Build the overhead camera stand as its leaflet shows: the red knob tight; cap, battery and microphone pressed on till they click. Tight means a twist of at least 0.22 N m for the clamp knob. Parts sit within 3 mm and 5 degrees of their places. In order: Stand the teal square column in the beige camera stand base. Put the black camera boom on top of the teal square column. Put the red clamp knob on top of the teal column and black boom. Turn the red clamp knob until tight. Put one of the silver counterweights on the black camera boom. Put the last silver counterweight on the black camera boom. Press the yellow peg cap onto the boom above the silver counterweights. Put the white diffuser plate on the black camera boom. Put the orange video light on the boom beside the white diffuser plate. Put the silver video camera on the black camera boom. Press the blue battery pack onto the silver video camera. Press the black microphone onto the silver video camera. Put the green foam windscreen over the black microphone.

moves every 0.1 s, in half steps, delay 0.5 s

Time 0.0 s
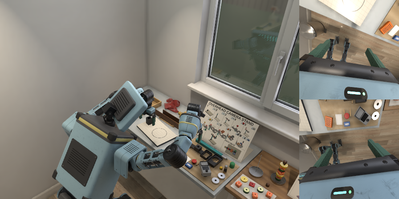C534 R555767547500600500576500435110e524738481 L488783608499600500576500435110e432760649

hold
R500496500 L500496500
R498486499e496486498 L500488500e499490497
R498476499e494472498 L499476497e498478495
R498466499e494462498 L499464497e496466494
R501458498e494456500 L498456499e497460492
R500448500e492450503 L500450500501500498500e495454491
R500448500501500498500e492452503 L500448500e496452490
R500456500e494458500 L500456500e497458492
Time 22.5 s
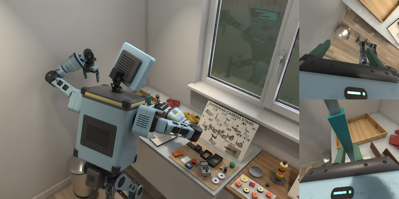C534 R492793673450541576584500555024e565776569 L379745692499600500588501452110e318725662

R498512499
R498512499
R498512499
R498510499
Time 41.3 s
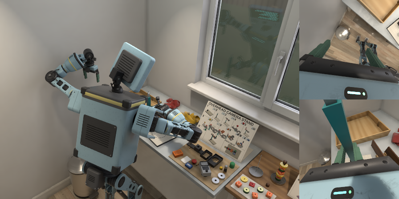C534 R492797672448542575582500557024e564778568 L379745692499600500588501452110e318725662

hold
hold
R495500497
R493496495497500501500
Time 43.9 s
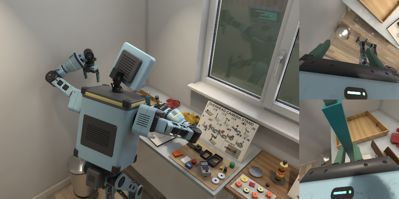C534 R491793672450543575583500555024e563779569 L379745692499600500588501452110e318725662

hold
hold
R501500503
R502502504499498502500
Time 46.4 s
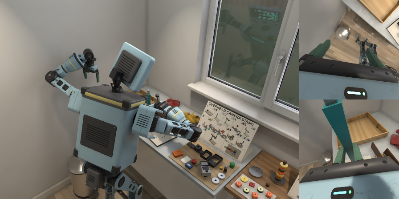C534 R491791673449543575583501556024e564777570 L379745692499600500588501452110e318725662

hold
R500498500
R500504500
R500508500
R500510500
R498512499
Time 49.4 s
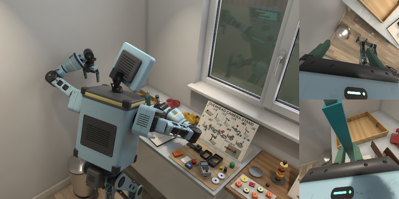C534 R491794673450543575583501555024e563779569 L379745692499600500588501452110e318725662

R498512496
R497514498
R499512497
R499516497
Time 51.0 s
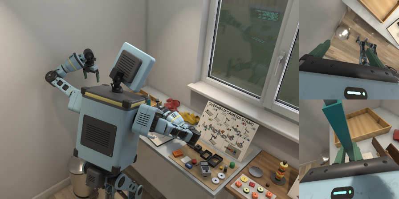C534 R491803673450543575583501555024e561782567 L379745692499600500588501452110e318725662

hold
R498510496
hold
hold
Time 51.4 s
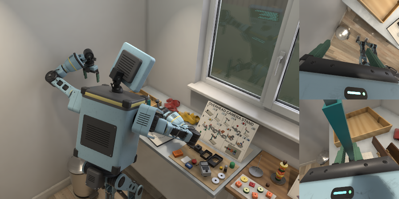C534 R491805673450543575583501555024e561783567 L379745692499600500588501452110e318725662

hold
hold
R500500500500500500500
hold
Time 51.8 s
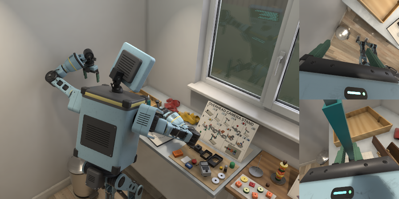C534 R491805673450543575583501555024e561783567 L379745692499600500588501452110e318725662

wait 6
R500500500500500500523
hold
hold
hold
hold
hold
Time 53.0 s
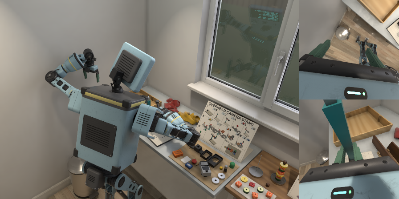C534 R491805673450543575583501555024e561783567 L379745692499600500588501452110e318725662

R507496486497502501500
R516490470
R531480451
R546474440498500499500
R561476433492498494500
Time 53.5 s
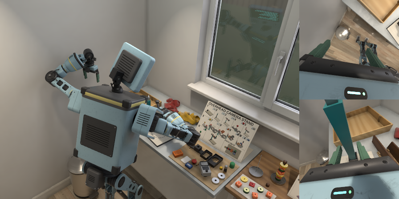C534 R491805673450543575583501555047e561783567 L379745692499600500588501452110e318725662

R570486429485496490516
R577498429480496486500
R581508432477496484500
R581516432474496482500
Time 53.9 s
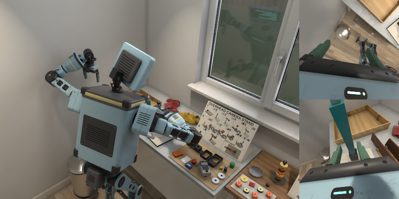C534 R497802664451544575584502554047e566777557 L379745692499600500588501452110e318725662

R582520433472494481500
R581522434470494480500
R580522433471494478500
R578522435471496478500
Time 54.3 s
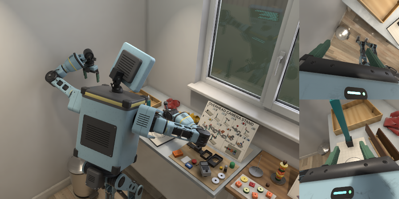C534 R512800649453556568583501556063e573760542 L379745692499600500588501452110e318725662

R578522435471496478500
R578522435471494478500
R578522435471494478500
R580522433471496478500
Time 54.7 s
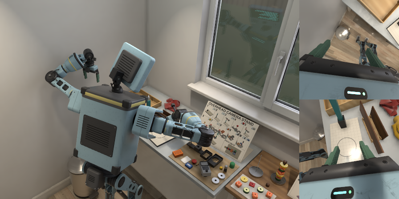C534 R530804634461575553581501559063e573751531 L379745692499600500588501452110e318725662

R582520433471496478500
R583520431473496479500
R583522431474496477500
R580524433478496480500
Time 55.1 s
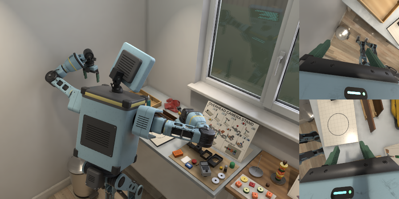C534 R545808621471588537579501561063e573747526 L379745692499600500588501452110e318725662

R575524437481496482500
R562524448485498487500
R546526461488498489500
R527524478
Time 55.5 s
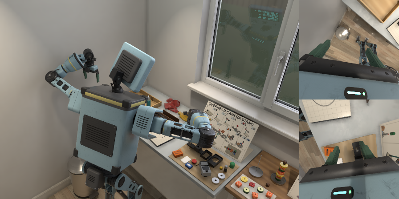C534 R565813604487598514577501564063e571743521 L379745692499600500588501452110e318725662

R511520491
R502512497
R500504500
hold
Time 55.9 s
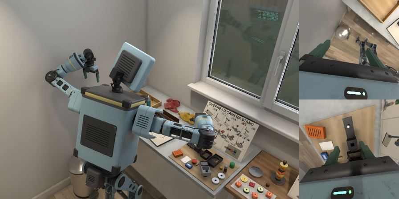C534 R579818592497600502576501565063e570742518 L379745692499600500588501452110e318725662

hold
R502510504
R504524508
R503536507500502500500
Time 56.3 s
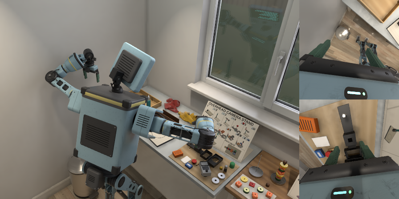C534 R582822589500600499575501566063e570743518 L379745692499600500588501452110e318725662

R501544503
R500542500
R500536500
R500526500503500499500
R500516500
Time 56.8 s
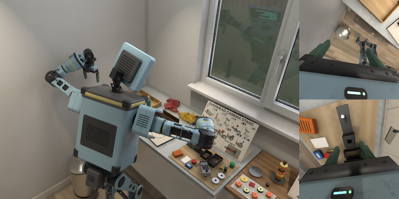C534 R583825590500600499575500566063e571744519 L379745692499600500588501452110e318725662

R500506500500500500500
hold
hold
R500500500500500500460
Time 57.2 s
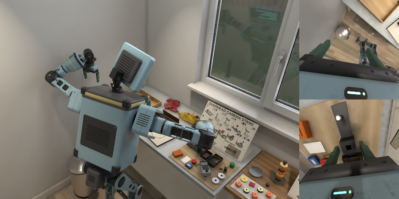C534 R583834590500600499576501565063e571747522 L379745692499600500588501452110e318725662

R500500500500500500460
R500500500500500500460
R500500500500500500460
R500500500500500500490
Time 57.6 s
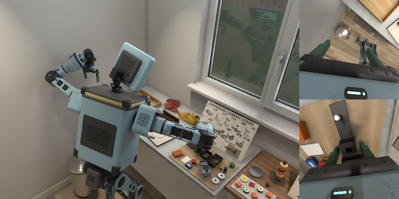C534 R583836590500600500576500565063e571748522 L379745692499600500588501452110e318725662

R500500500500500500490
R500500500500500500490
hold
hold
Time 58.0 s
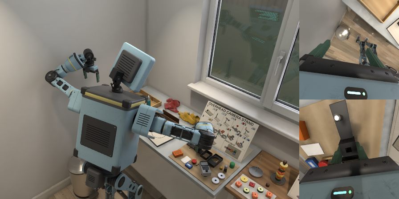C534 R583836590500600500576500565040e571748522 L379745692499600500588501452110e318725662

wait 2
R500484500
R498464503
R489440512
R475424522
R462420534500502500500
R453422543e508492520
R447426549500502500500
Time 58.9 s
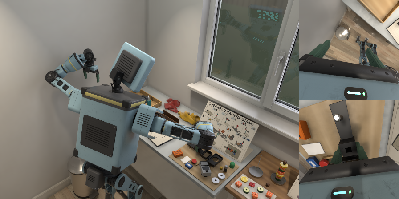C534 R583832591500600500576500565040e571747521 L379745692499600500588501452110e318725662

R445428552
R441434551497502501500
R442434553498502499500
R442434553500502500500
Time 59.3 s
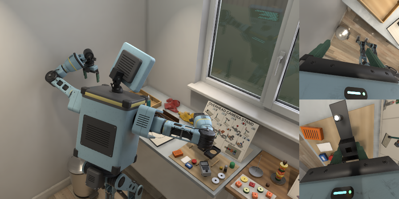C534 R575815597500600500577500564040e572744522 L379745692499600500588501452110e318725662

R442434553
R442434553500502500500
R441434554500502500500
R439434553500502500500e500488585
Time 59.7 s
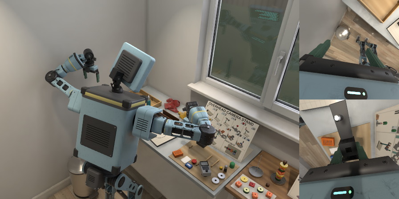C534 R562800609500600499578500563040e575746533 L379745692499600500588501452110e318725662

R441436551500502500500e496470584
R441436551500502500500e492450582
R439436553500502500500e487432579
R441436554500502500500e480430576
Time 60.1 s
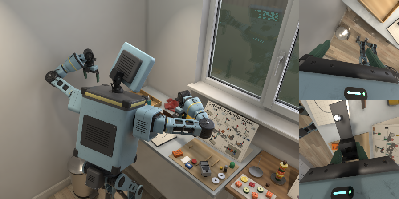C534 R549786621500600500579500562040e576747551 L379745692499600500588501452110e318725662

R440438556500502500500e473428571
R436446558500502500500e466440574
R433452559500502500500e460450577
R429458561500502500500e451446575
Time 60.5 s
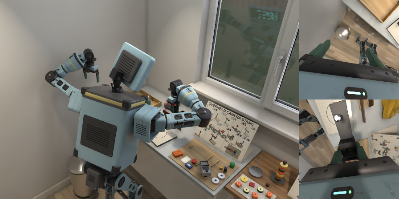C534 R536772632500600500580500560040e574737569 L379745692499600500588501452110e318725662

R428466562501502498500e445454574
R427474564501502498500
R426490566500502500500
R429504565
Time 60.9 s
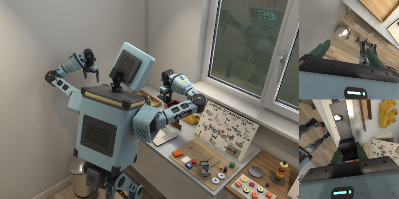C534 R522760645500600499581501559040e567723586 L379745692499600500588501452110e318725662

R432508560
R446518548e450498545
R460526533501502498500
R480526518
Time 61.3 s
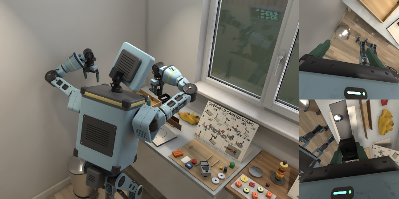C534 R506754659500600499582501557040e554716602 L379745692499600500588501452110e318724662

R494522505502500501500
R501512498
hold
R500498500498500499500
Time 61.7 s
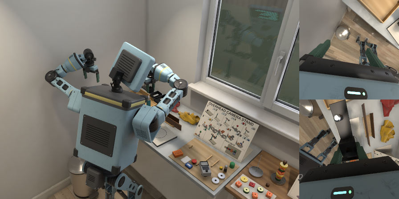C534 R494757670500600499582501557040e544716612 L379745692499600500588501452110e318724662

hold
hold
hold
R499500497497500501500
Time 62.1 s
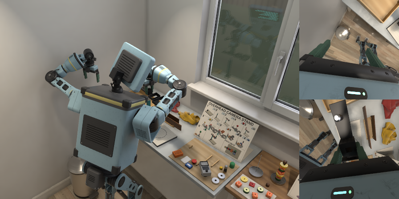C534 R493761671500600500583500557040e543719614 L379745692499600500588501452110e318724662

R498500496494502501500
R497504498
R498508499
R499510497
R501510498
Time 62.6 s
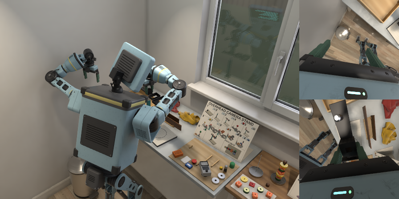C534 R493762671500600500582500557040e542719614 L379745692499600500588501452110e318724662

R500510500
R500508500
R500508500
R500510500
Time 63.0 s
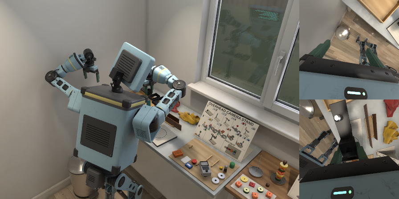C534 R492763671499600498583502556040e542720614 L379745692499600500588501452110e318724662

R500510500
R501510498
R501510498
R498508499
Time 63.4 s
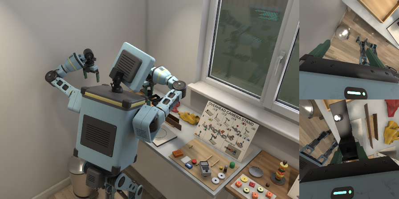C534 R492765670499600498583502556040e542721614 L379745692499600500588501452110e318724662

R498508499
R500508500
R500510500
R500510500
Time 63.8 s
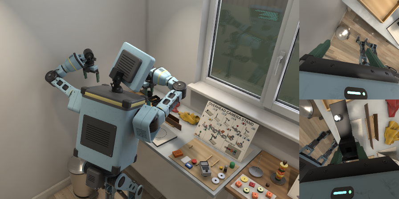C534 R492768670499600498583502556040e543722615 L379745692499600500588501452110e318724662

R500508500
R500508500
R501510498
R501510498
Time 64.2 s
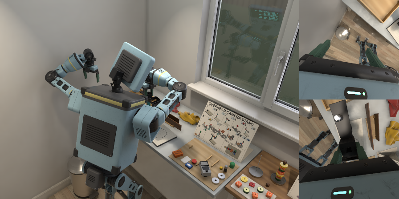C534 R492770670499600498583502556040e543724615 L379745692499600500588501452110e318724662

R500508500
R500508500
R500510500
R500510500
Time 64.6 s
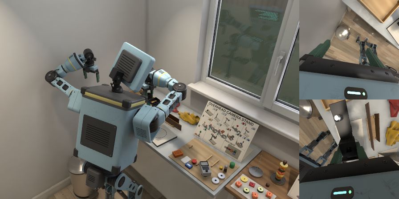C534 R492772670499600498583502556040e543725615 L379745692499600500588501452110e318724662

R498506499
R498504499
R500504500
R501504498
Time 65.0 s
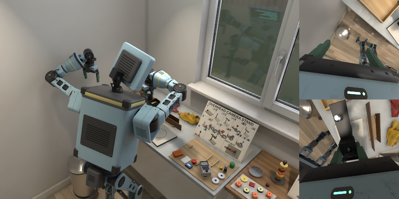C534 R492775670499600498583502556040e544726615 L379745692499600500588501452110e318724662

R501504498
R500504500
R500504500
hold
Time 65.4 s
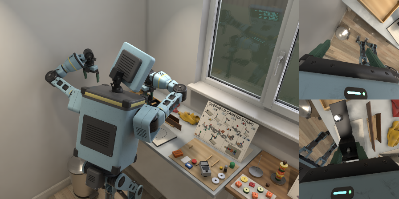C534 R492777670499600498583502556040e544727615 L379745692499600500588501452110e318724662

hold
R500498500
hold
R500500500500500500500
hold
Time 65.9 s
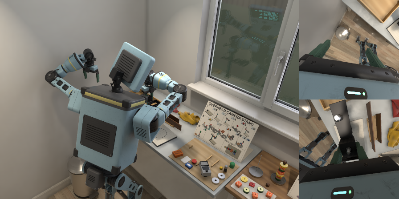C534 R492777670499600498583502556040e544728615 L379745692499600500588501452110e318724662

R500500500500500500514
R500500500500500500512
hold
hold
hold
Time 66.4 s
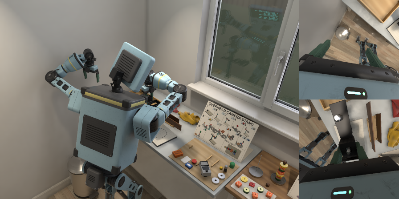C534 R492777670499600498583502556040e544728615 L379745692499600500588501452110e318724662

hold
R500486500498500499500
R502466497
R511444483500496500500
R524432465500494500500
R541440443500490500500
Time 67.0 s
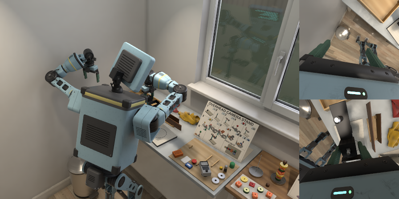C534 R492777670499600498583502556052e544728615 L379745692499600500588501452110e318724662

R554460428500488500500e560482437
R561478418498486499500e565490426
R562490414497484501493e563502422
R562500414497484501500e559508417
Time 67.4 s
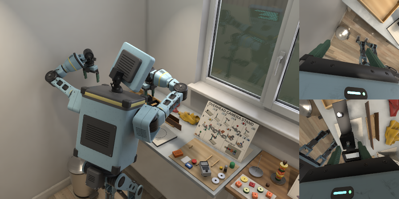C534 R495766667500600498582502558052e546723612 L379745692499600500588501452110e318724662

R564510413497482501500
R565516416500480500500
R564526418500480500500
R563532419498482499500
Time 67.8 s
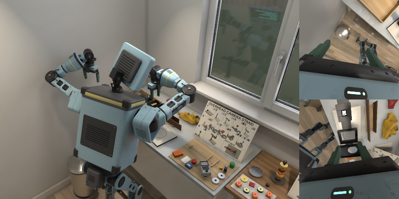C534 R507760649500600498575501566047e560720596 L379745692499600500588501452110e318725662

R561538421497480501500
R559544424497480501500
R560550427500480500500
R559554431500480500500
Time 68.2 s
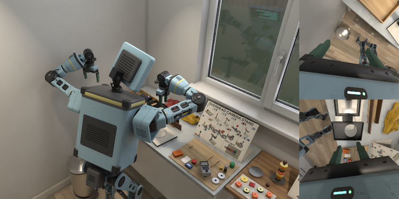C534 R521764630500600499565501576045e571725575 L379745692499600500588501452110e318724662

R559558431500480500500
R558560433500480500500
R556558432498480499500
R555558431498480499500
